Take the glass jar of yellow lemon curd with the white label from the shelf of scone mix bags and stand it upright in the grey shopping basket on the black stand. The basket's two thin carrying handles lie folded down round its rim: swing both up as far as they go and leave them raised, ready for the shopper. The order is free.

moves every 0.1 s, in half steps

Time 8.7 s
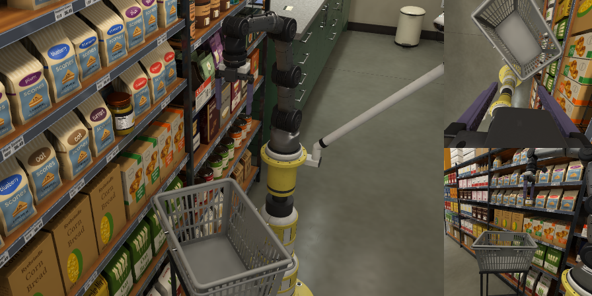C532 R510670579500600500406500534080e548628638

hold
R494500498499504502500
R484500495498510506500
R473500492494518511500
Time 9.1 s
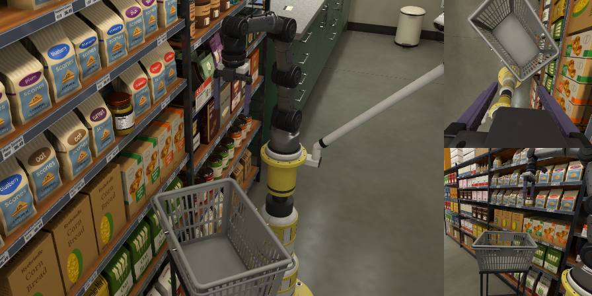C532 R508670578497600499408498539080e548628637

R463500488493524515500
R459498487492528517500
R457498486492530517500
R454498487491530518500
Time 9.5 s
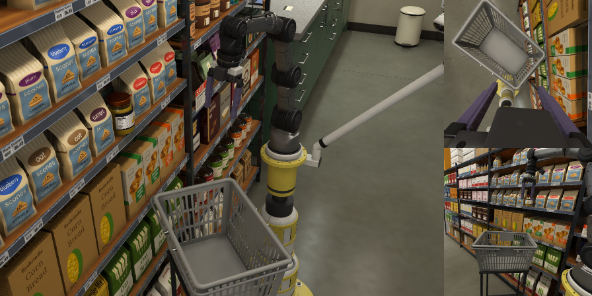C532 R499669575484599495419490558080e548628637

R454500487492530519500
R456500488492530519500
R454498487491530518500
R456498488491530518500
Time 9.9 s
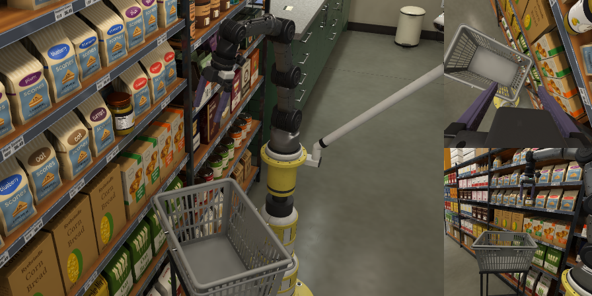C532 R489669573469595494437484576080e547628636

R456498488491530518500
R456498488492530517500
R456498488492530517500
R456498488492530519500
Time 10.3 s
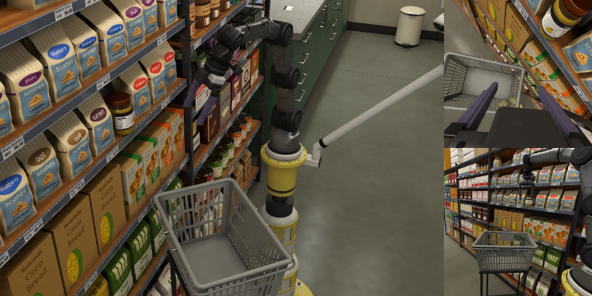C532 R479669570456590497458483589080e545629632

R456496491492530519500
R456498491491530518500
R456498491491530518500
R456498491493530518500
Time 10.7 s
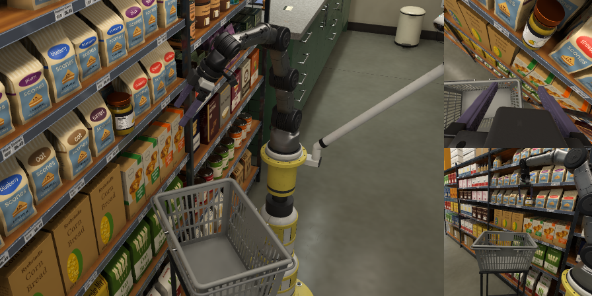C532 R470668568445583503482484597080e543631628

R456498491493530518500
R458496489491528518500
R459496490491528518500
R458498492492530519500
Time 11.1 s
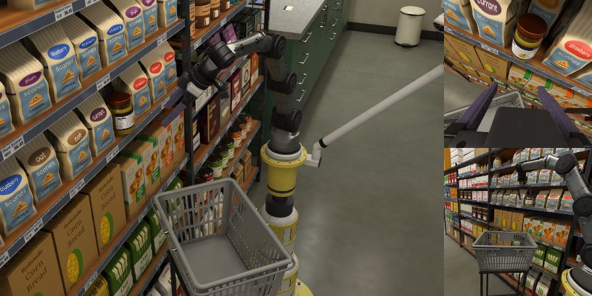C532 R460668566436576512506489599080e539635621

R458498492492530519500
R459496490492530517500
R461496492492528517500
R467498494493524515500
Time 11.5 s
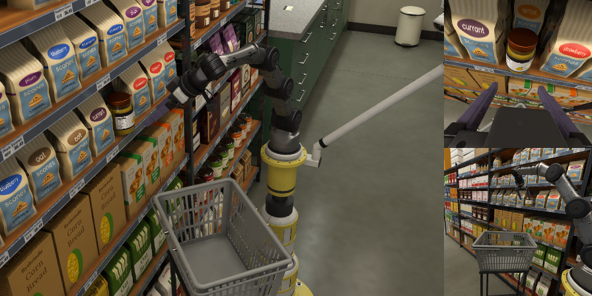C532 R452667565430568523528497596080e533641612

R475498496496518512500
R487500497498510506500
R496500499
hold
hold
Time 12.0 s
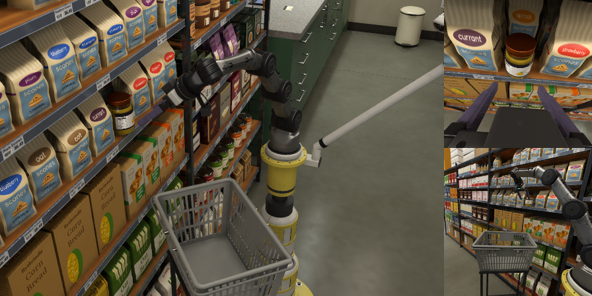C532 R449667564429566526535500594080e531645608

R477506507
R455510515
R441514519
R437512521
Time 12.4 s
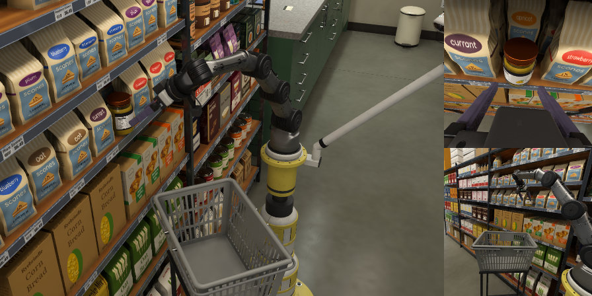C532 R441669567429566526534500594080e526646608

R435512520
R440510521
R447508519
R458506515
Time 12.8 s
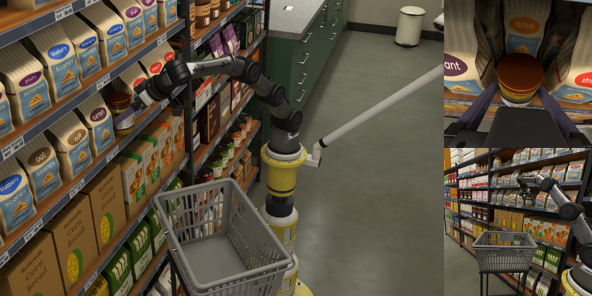C532 R428671572429566526534500594080e518651608

R475504508
hold
hold
R500498500500500500460
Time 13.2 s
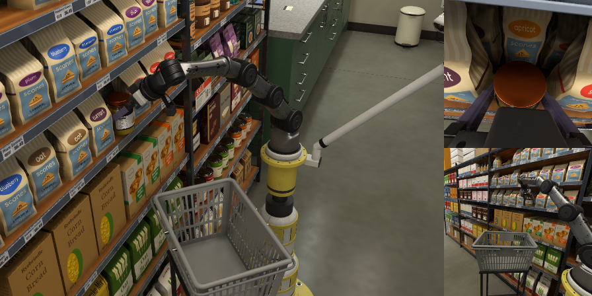C532 R425672573429566526534500594080e516652608

R500500500500500500460
R500500500500500500460
R500502500500500500490
R501498498500500500490
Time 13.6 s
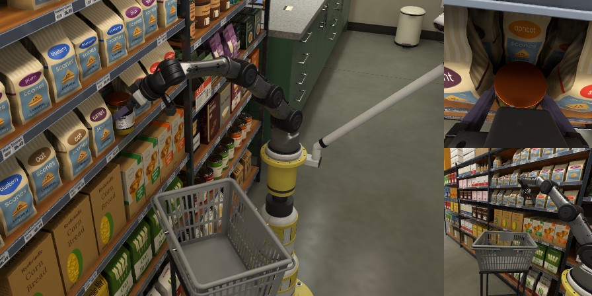C532 R425671573429566526534500594073e516652608

R504488498500500500490
R507476498
R506474499
hold
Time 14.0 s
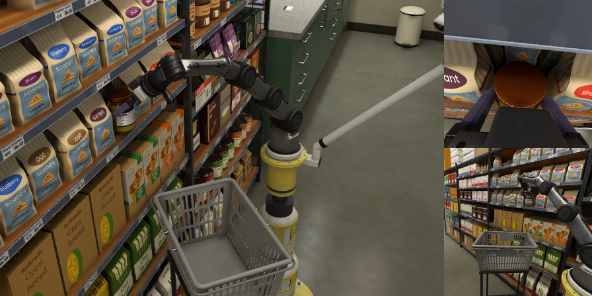C532 R426669572429566526534500594073e516653607

R503494500
hold
hold
hold
R523496493
